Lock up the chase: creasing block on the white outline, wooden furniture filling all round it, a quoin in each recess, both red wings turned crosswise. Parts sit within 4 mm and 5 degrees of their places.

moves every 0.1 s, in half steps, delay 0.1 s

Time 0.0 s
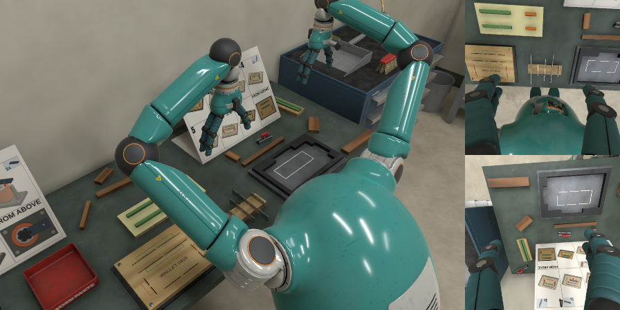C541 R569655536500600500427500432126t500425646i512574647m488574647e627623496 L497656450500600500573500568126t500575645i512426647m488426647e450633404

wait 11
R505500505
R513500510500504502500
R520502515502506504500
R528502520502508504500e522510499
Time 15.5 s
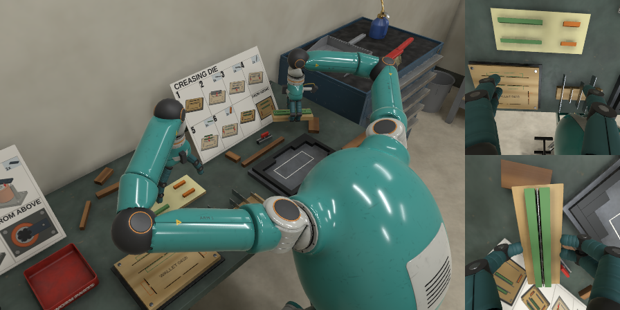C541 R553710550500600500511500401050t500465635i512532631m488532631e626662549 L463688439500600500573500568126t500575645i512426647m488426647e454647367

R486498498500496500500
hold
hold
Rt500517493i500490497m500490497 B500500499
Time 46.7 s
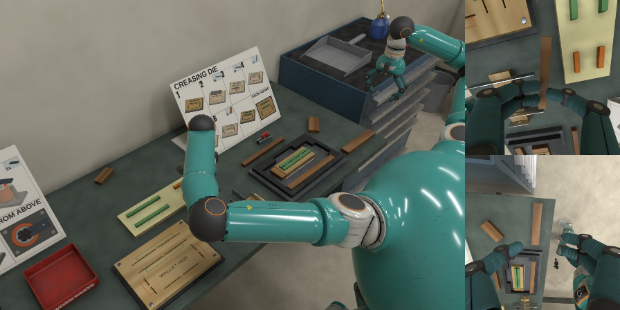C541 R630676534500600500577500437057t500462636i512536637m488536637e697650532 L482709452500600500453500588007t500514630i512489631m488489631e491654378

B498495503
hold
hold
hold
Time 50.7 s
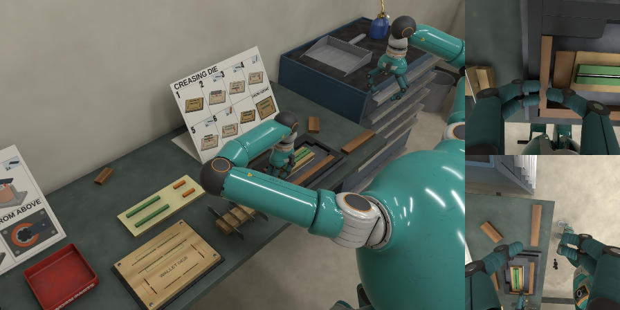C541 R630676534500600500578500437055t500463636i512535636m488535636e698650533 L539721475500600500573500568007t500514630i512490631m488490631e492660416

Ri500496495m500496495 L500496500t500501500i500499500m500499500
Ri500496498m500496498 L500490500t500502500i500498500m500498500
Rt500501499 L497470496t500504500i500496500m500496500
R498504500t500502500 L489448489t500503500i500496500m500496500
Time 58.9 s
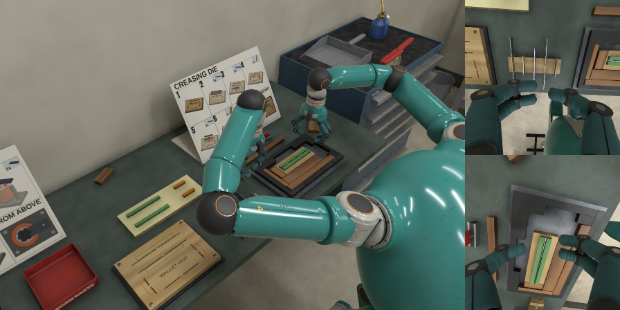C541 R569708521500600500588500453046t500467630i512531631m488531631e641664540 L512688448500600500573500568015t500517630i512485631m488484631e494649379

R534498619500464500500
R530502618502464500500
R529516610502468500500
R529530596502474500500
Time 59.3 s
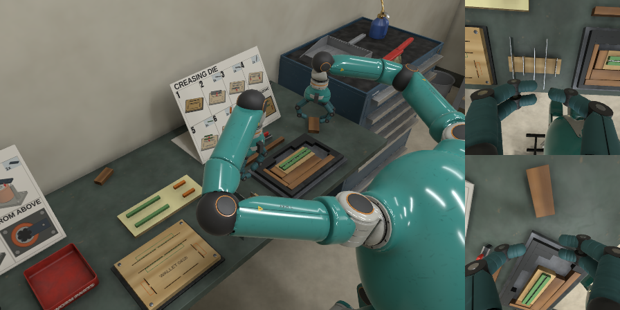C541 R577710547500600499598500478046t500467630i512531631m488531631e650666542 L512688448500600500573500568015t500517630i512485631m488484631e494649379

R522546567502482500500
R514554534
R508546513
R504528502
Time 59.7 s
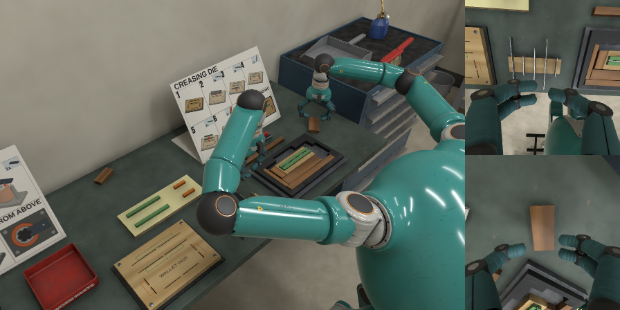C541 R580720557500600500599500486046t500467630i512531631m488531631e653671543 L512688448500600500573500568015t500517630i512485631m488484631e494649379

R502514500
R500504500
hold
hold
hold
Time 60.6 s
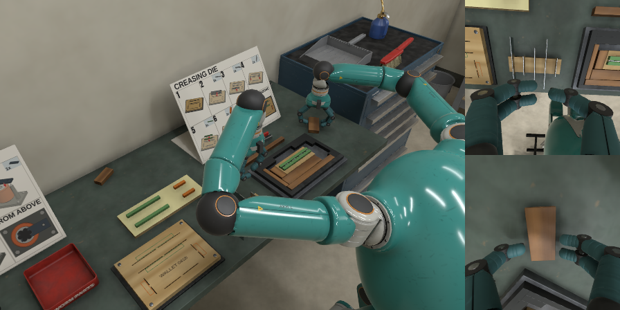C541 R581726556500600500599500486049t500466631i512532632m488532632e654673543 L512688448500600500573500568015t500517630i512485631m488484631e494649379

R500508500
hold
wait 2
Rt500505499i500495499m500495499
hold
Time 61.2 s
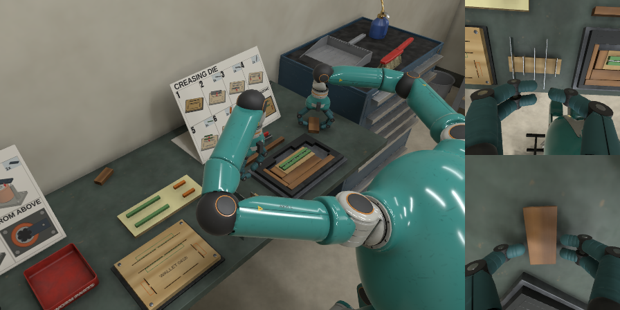C541 R581727556500600500599500486049t500466630i512533632m488533632e654673543 L512688448500600500573500568015t500517630i512485631m488484631e494649379

hold
Rt500506500i500494499m500494499
Rt500506500
Rt500501500i500495500m500495500
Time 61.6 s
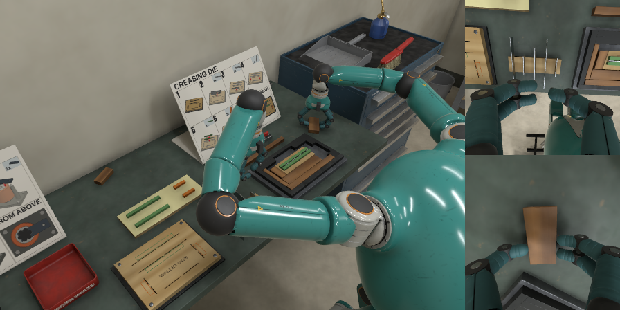C541 R580727556500600500599500486037t500472630i512527631m488527631e654673543 L512688448500600500573500568015t500517630i512485631m488484631e494649379

Rt500501499i500499499m500499499
Rt500503498i500498499m500498499
Ri500499499m500499499
Rt500504499i500498500m500498500
R500498500
R498490500
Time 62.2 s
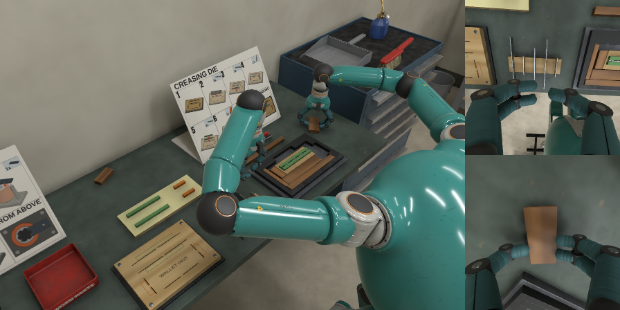C541 R580727556500600500599500486036t500473629i512526630m488526630e654673543 L512688448500600500573500568015t500517630i512485631m488484631e494649379

R498472498500498500500i500497499m500497499
R499446492500494500500
R500434468500478500500t500504498i500496498m500496498
R498436431500458500500
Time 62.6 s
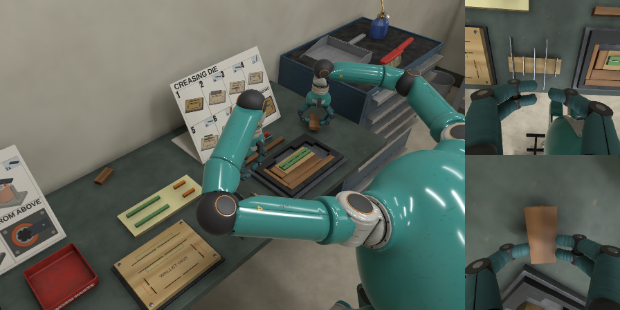C541 R580718555500600500600500491035t500473630i512526631m488526631e654668543 L512688449500600500573500568015t500517630i512485631m488484631e494649379

R498454405500444500500t500506497i500495498m500495498
R495476393500436500500
R493494392500434498500
R493502392498436498500
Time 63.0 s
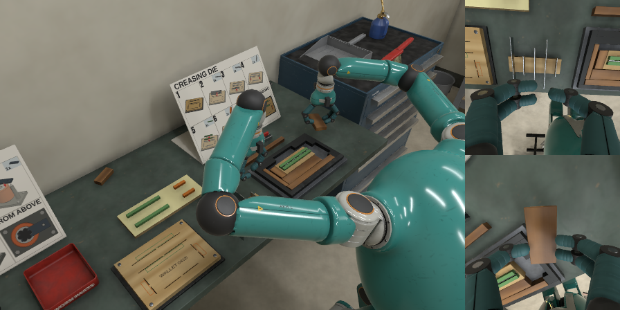C541 R580710534499600501594500533035t500473630i512525631m488525630e652666543 L512688448500600500573500568015t500517630i512485631m488484631e494649379

R492508402498444500500
R494512417498456500500
R497520441498474500500
R499528472498488500500
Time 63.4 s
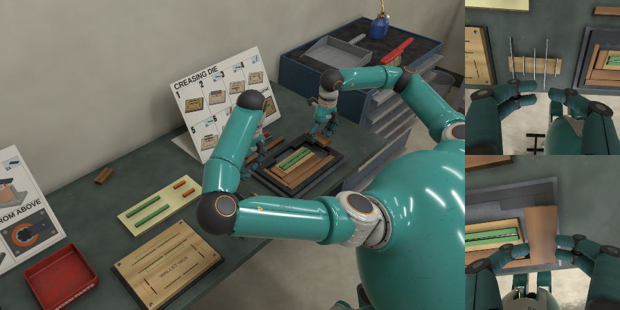C541 R578712514500600500575500566035t500473630i512525630m488525630e646668542 L512688448500600500573500568015t500517630i512485631m488484631e494649379

R501526492
R502514500
R500506500
R500502500
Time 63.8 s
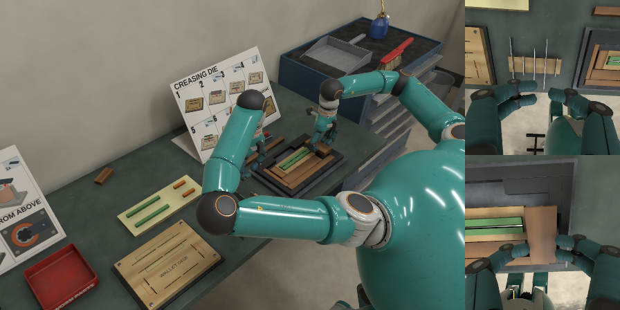C541 R578717512500600500573500569035t500473630i512526631m488525630e646670542 L512688449500600500573500568015t500517630i512485631m488484631e494649379

hold
hold
R496500498502502500500
R495502495502504500500
R497506496
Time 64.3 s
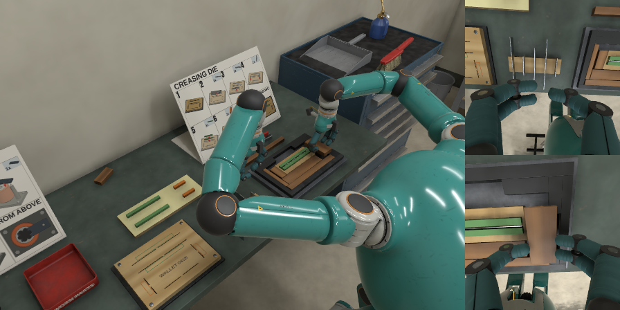C541 R578717511500600500574500568035t500473630i512525631m488525630e645670542 L512688448500600500573500568015t500517630i512485631m488484631e494649379

R496510498
R495506493
R492502487
R493502489
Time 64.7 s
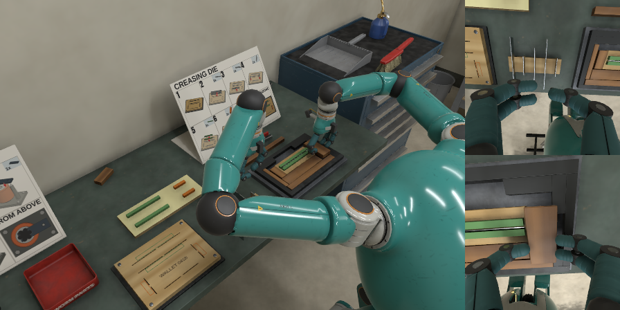C541 R577718510500600501574500567035t500473629i512526631m488526631e644671541 L512688448500600500573500568015t500517630i512485631m488484631e494649379

R498504496
R500510500e500498500
R500514500
R498510500t500506498i500493498m500493498
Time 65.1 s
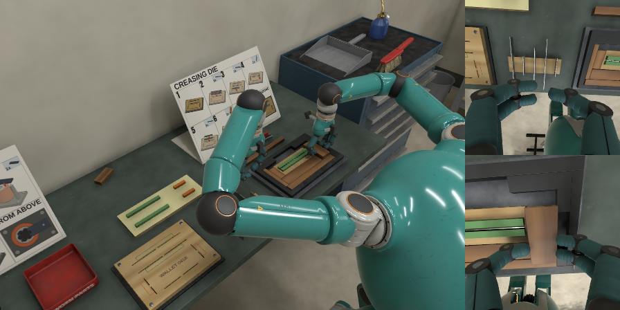C541 R577719509500600501574500567035t500474629i512526631m488526631e643671541 L512688449500600500573500568015t500517630i512485631m488484631e494649379

hold
hold
Rt500504498i500494498m500494498 Lt500504500i500496500m500496500
R498498498t500502499i500498499m500498499
R498496498t500499500i500501500m500501500 Li500496500
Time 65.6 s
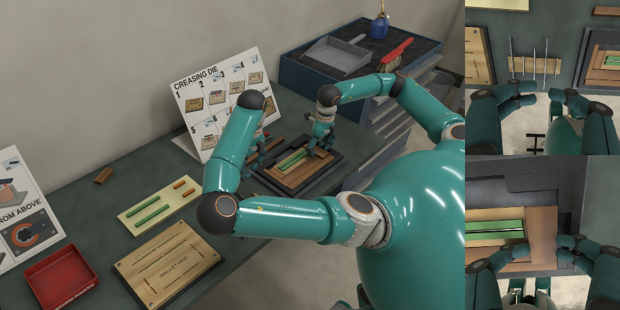C541 R576720509500600501574500567035t500474629i512526631m488526631e643671541 L512688448500600500573500568019t500519630i512483631m488483631e494649379

R500490498t500498500i500502500m500502500 Li500498500m500498500
R508466503t500496500i500504500m500504500
R519442510t500496501i500503500m500503500 L502502502
R545426524t500497501 L514508518500494500500
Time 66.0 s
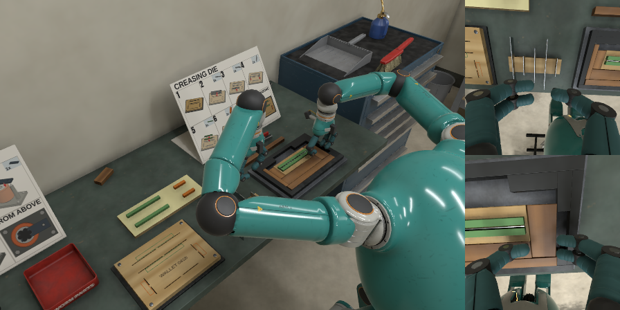C541 R577715510500600501574500567041t500472629i512529631m488529631e645667541 L512688448500600500573500568024t500521630i512480631m488480631e494649379

R576422536e584444508 L528518538500486500500
R595428544t500499500e606438505 L549530560500476500500
R603434545t500499500e613452496 L567540579500468500500
R605438545e614470490 L572544589500462500500
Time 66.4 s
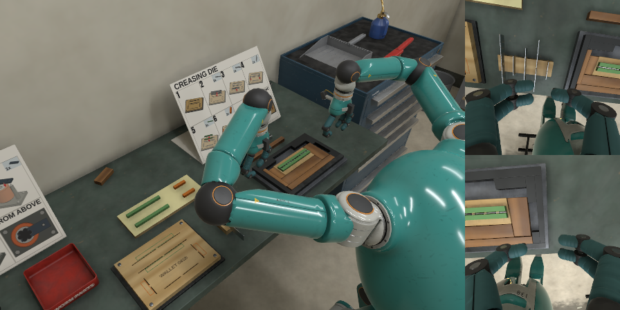C541 R594699517499600501574500567044t500469629i512530631m488530631e666656542 L520693458500600500563500578024t500521630i512480631m488480631e492650394

R603434547e607472481 L569544595500458500500
R599436548498500498500 L567544593502458500500
R593442546 L564544586502460500500
R580450536 L556538573502468500500
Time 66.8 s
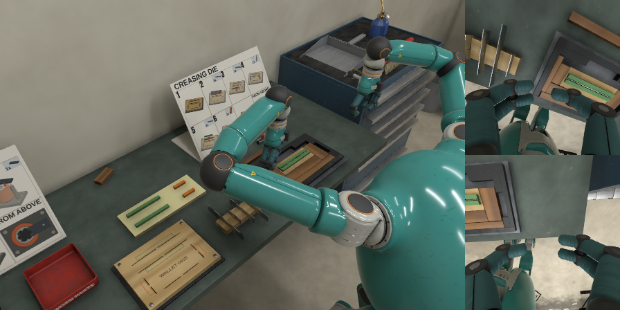C541 R617685528500600500574500567044t500469630i512530631m488530631e689651537 L535703478500600499537501593024t500521630i512480631m488480631e495652420

R563462526 L544530556502478500500
R542474517 L528520536502486500500
R527482509 L516512520500492500500
R514492504 L507504509
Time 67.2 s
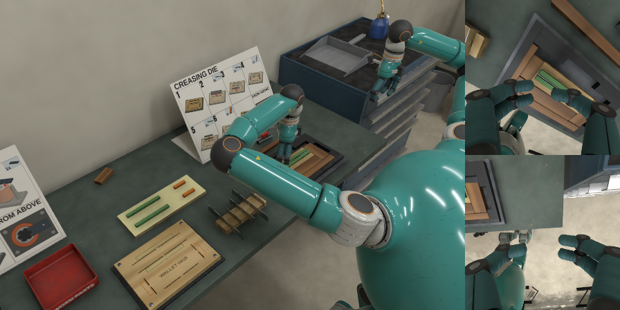C541 R629677533500600500574500567044t500469630i512530631m488530631e698650533 L544708489499600500522501598024t500521630i512480631m488480631e499654431

L504500502
hold
R498500500
hold
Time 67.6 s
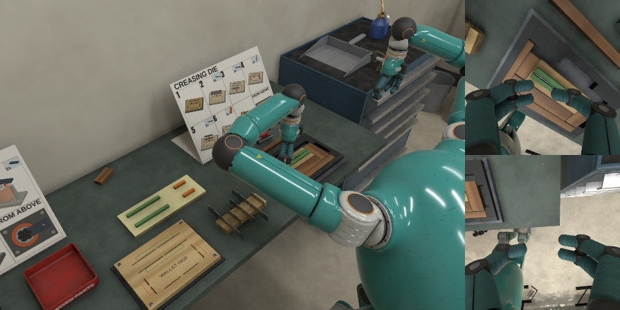C541 R630677533500600500574500567044t500469630i512530631m488530631e698650533 L545709490499600499521501598024t500521630i512480631m488480631e500654431

hold
hold
R498500502
hold
hold
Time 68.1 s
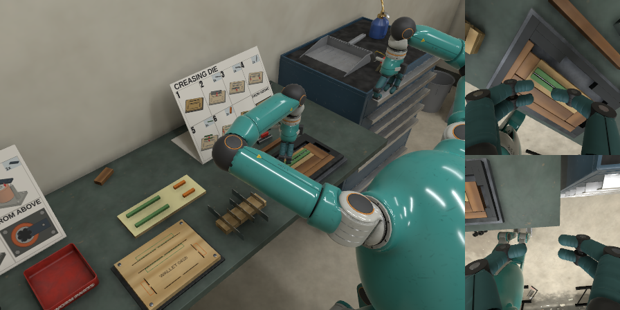C541 R630677533500600500574500567044t500469630i512530631m488530631e698650533 L545709490499600499521501598024t500521630i512480631m488480631e499654431

hold
B500500501
B501497504
B501493508
B502490512
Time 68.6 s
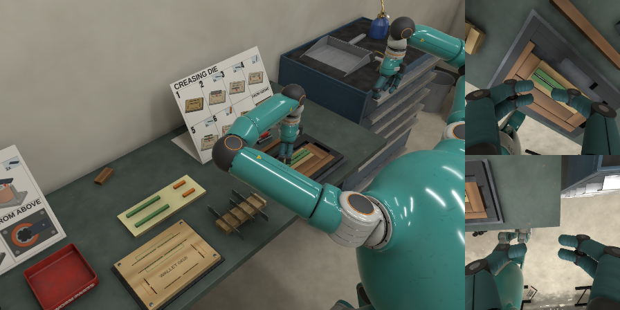C541 R629677534500600500573500568044t500469630i512530631m488530631e697650535 L544709490500600500520501598024t500521630i512480631m488480631e500654431

L502500502 B502486516
B503483521
B504480525
B504477528
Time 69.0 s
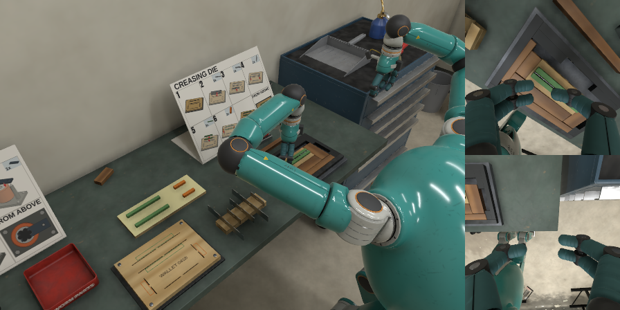C541 R627677539500600500569500572044t500469630i512530631m488530631e694650544 L545709490500600500514501599024t500521630i512480631m488480631e504654428

B505474531
R502500500 B505472534
B506470537
B506467540
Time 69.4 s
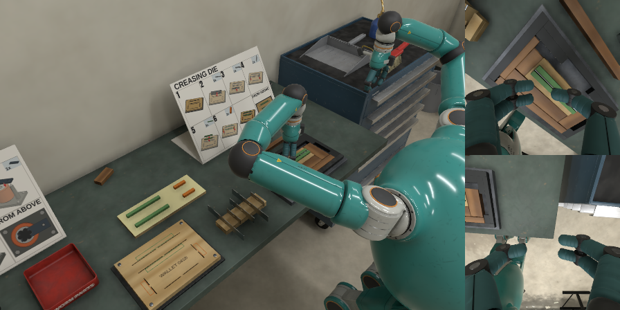C541 R622677547500600500561500579044t500469630i512530631m488530631e689650559 L546709490500600500504501600024t500521630i512480631m488480631e512654424

B507466541
B507465543
B507463545
B508463546
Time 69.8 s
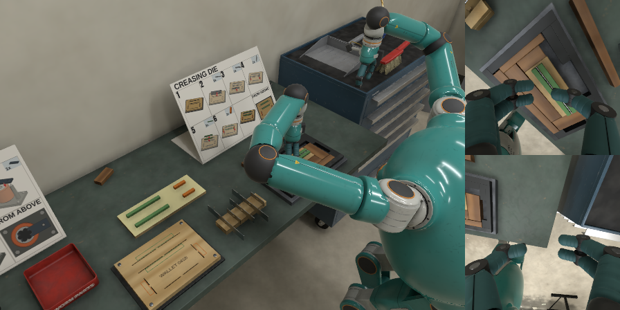C541 R615677557500600500550500587044t500469630i512530631m488530631e679650577 L546709490500600499490501600024t500521630i512480631m488480631e522654420

B508462546
B508461547
B508462546
B508462546
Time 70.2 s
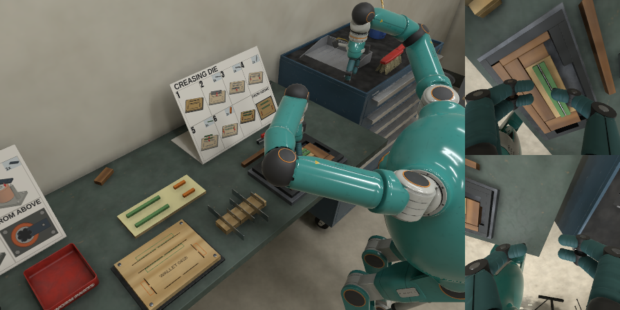C541 R605677567500600500537500593044t500469630i512530631m488530631e666650596 L547709491500600499476501597024t500521630i512480631m488480631e533654418

B507464545
B507465544
B507466542
B506467539
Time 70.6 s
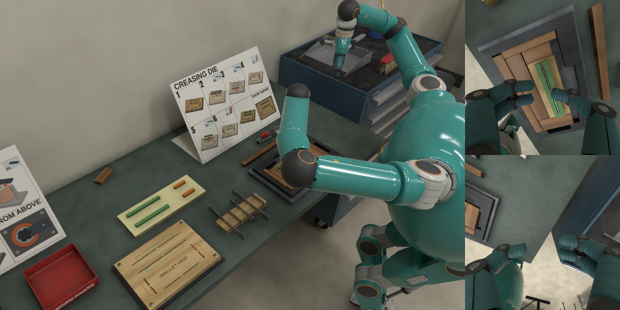C541 R595677574500600500524500597044t500469630i512530631m488530631e651650611 L548709491500600499463501593024t500521630i512480631m488480631e543654417

B505469537
B505471535
B505474532
B505477529
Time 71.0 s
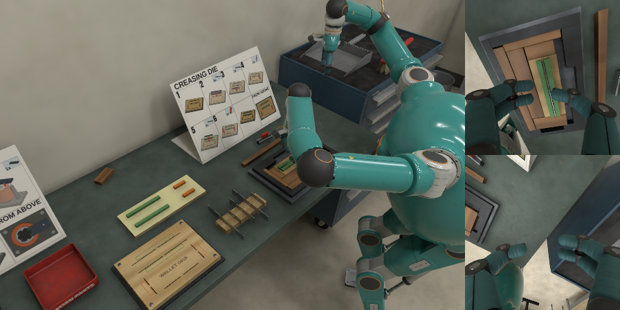C541 R587677579500600500514500599044t500469630i512530631m488530631e639650622 L549709491500600499454501589024t500521630i512480631m488480631e552654417

B504480525
B503483521
B502486517
B502489513
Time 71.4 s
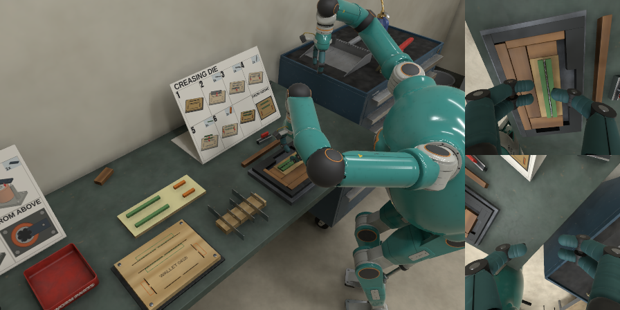C541 R581677582500600500507500600044t500469630i512530631m488530631e630650628 L549709491500600499448501585024t500521630i512480631m488480631e557654417

B501492509
hold
hold
L500500498502500500500
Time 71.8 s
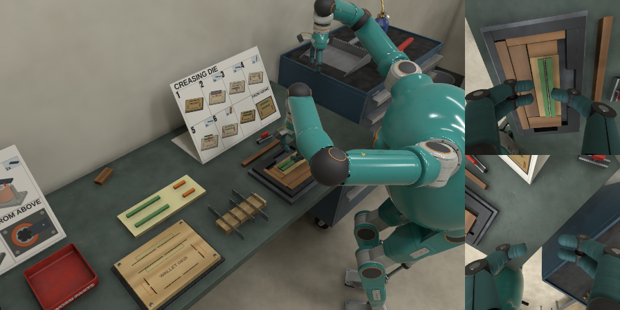C541 R580677582500600500505500600044t500469630i512530631m488530631e628650629 L549709492500600499446501584024t500521630i512480631m488480631e559654418

hold
hold
hold
hold
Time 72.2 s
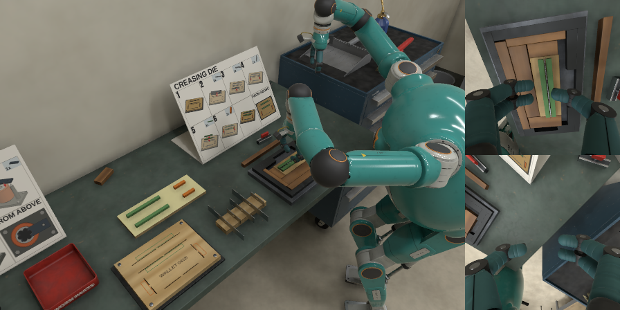C541 R580677582500600500505500600044t500469630i512530631m488530631e628650629 L549709492500600500446500584024t500521630i512480631m488480631e559654417

hold
L488502519500496500500
L471502541500492500500
L450504566500486500500
L433508585500482500500
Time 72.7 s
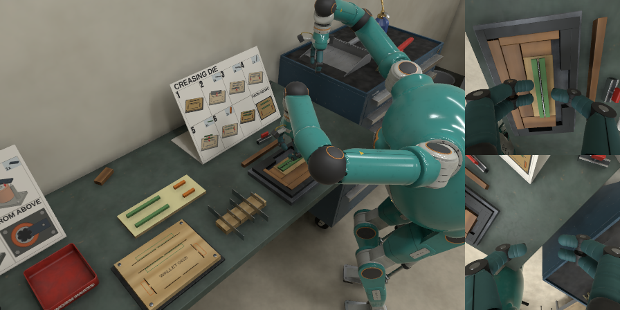C541 R580677582500600500505500600044t500469630i512530631m488530631e628650629 L545709498500600500443500582024t500521630i512480631m488480631e556655426

L431516590500480500500
L435526583500480502500
L455540559502486502500
L474550533502494502500
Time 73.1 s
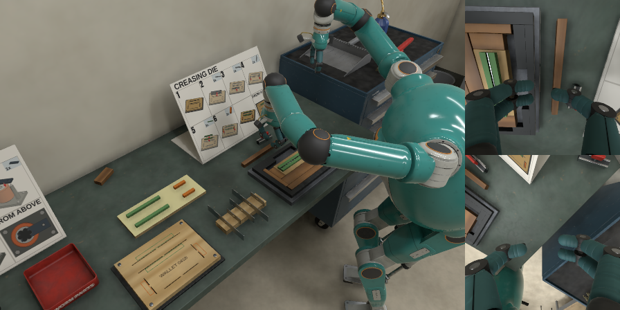C541 R580677582500600500505500600044t500469630i512530631m488530631e628650629 L531713516501600499432501573024t500521630i512480631m488480631e554659447

L489542511
L498526504
L502514500
hold
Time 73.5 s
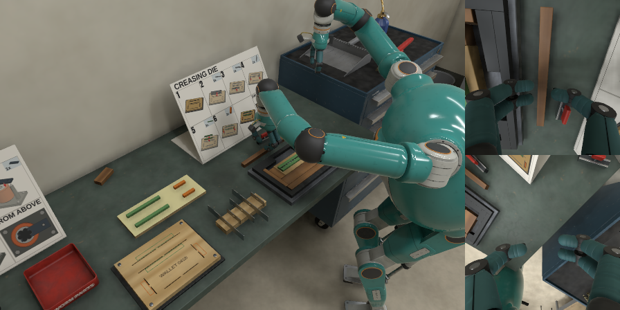C541 R580677582500600500505500600044t500469630i512530631m488530631e628650629 L529721519500600500431500572024t500521630i512480631m488480631e554663448

hold
hold
L498506500498498498500
L496514500495498495500
L498518500495500495500
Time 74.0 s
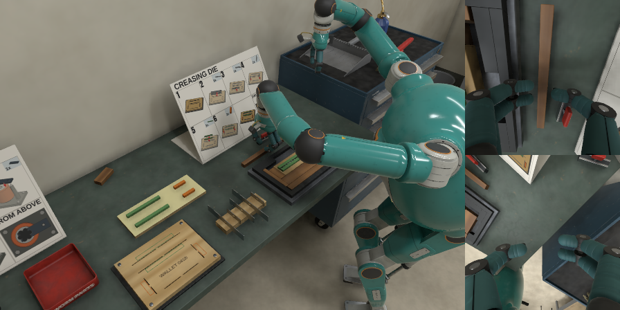C541 R580677582500600500505500600044t500469630i512530631m488530631e628650629 L529722518501600499430502572024t500521630i512480631m488480631e554664450

L498516500497500496500
L500514500498500498500
L502512500
hold
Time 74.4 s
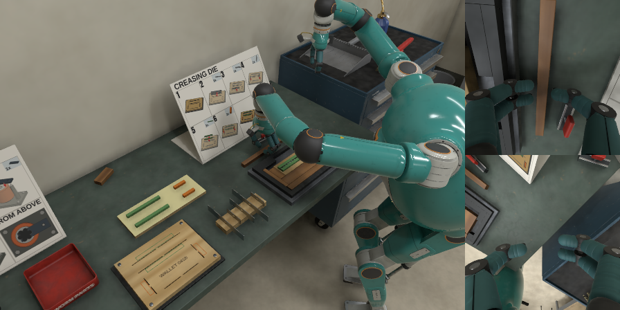C541 R580677582500600500505500600044t500469630i512530631m488530631e628650629 L528726518504600497430505572024t500521630i512480631m488480631e554665451

hold
hold
Lt500494500i500505500m500505500
hold
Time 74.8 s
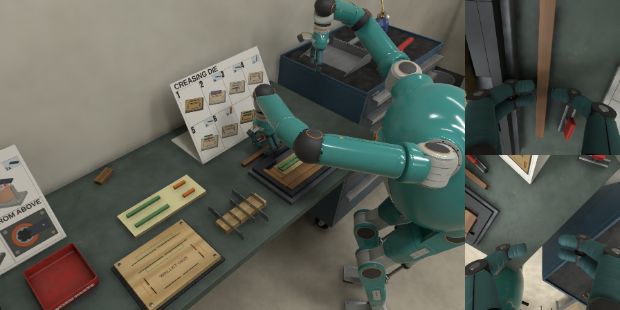C541 R580677582500600500505500600044t500469630i512530631m488530631e628650629 L528726518504600496430505572021t500519630i512482630m488481631e554666451

Li500505500m500505500
L498500500t500497500i500505500m500505500
Lt500497500i500505500m500505500
Lt500497500i500502500m500505500
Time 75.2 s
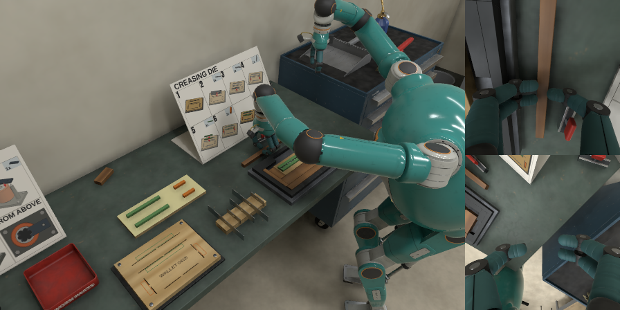C541 R580677582500600500505500600044t500469630i512530631m488530631e628650629 L528726518504600497430505572011t500515630i512487631m488487631e554666451

Lt500500499i500501499m500501499
Lt500497497i500503498m500503498
Lt500495496i500505497m500505497
Lt500494496m500505497
Lt500493496i500506497m500506497
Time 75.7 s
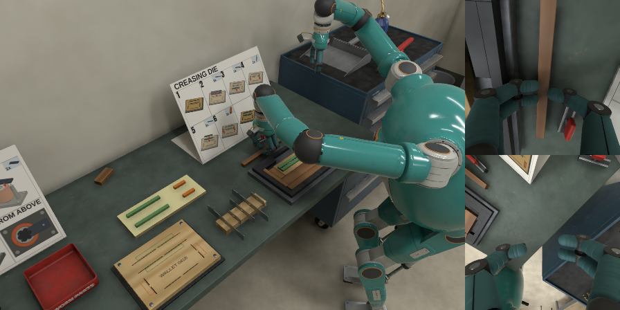C541 R580677582500600500505500600044t500469630i512530631m488530631e628650629 L528726518504600497430505572011t500515630i512487631m488487631e554666451

hold
L500496500
L502488500
L504468498
L511444495502500502500
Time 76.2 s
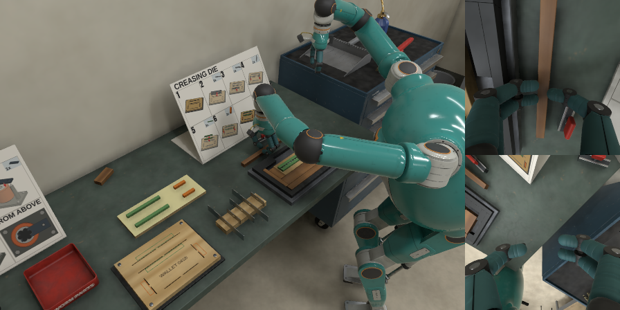C541 R580677582500600500505500600044t500469630i512530631m488530631e628650629 L529725518504600497430505572011t500515630i512487631m488487631e554664450

L532436484504502502500
L567446464504502502500
L584468454504502502500e505468428
L584492454502502502500
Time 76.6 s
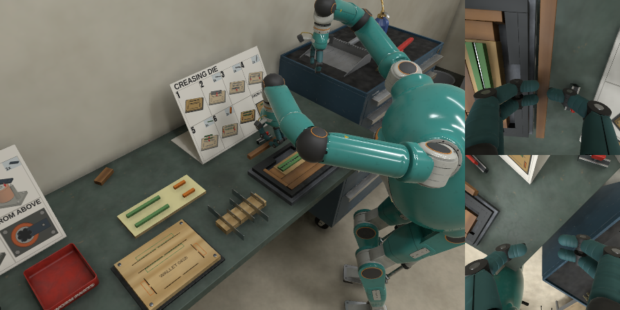C541 R580677582500600500505500600044t500469630i512530631m488530631e628650629 L539712513501600499431501572011t500515630i512487631m488487631e555656439

L560514467
L528528485
L507528495500500498500
L500516498
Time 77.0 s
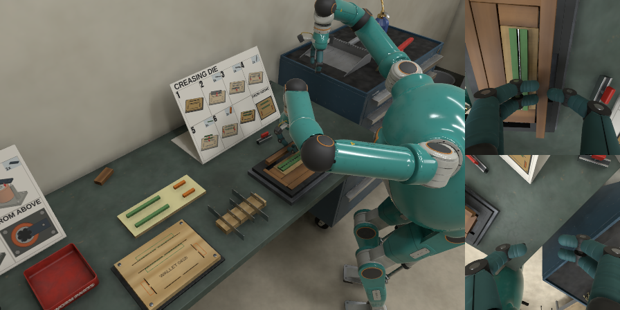C541 R580677582500600500506500600044t500469630i512530631m488530631e628650629 L549716507500600500432500573011t500515630i512487631m488487631e555657433

hold
hold
hold
L500506504
